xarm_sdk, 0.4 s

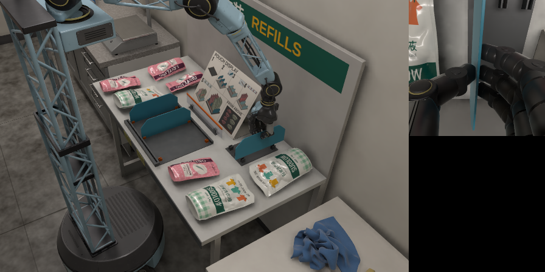R 643 -495 146, 0 6 -100, 10 99 6, 0, tips 0 -12 175, 30 9 178, 0 9 177, -30 8 178. Camera -361 -1431 1301, 44 61 -66, 81 -59 0
arm.set_servo_cartesian([643.3, -495.4, 145.5, 176.8, -0.2, 174.5])
arm.set_gripper_position(0)
arm.move_thumb(0.0, -11.7, 175.0)
arm.move_index(30.3, 9.0, 177.6)
arm.move_middle(0.0, 8.8, 177.5)
arm.move_ring(-30.3, 8.3, 177.9)

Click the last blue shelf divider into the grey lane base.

arm.set_servo_cartesian([584.5, -485.5, 193.6, 176.1, -0.4, 174.5])
arm.move_thumb(0.0, 8.4, 164.6)
arm.move_index(30.3, -1.2, 172.7)
arm.move_middle(0.0, -1.5, 172.8)
arm.move_ring(-30.3, -3.0, 172.1)
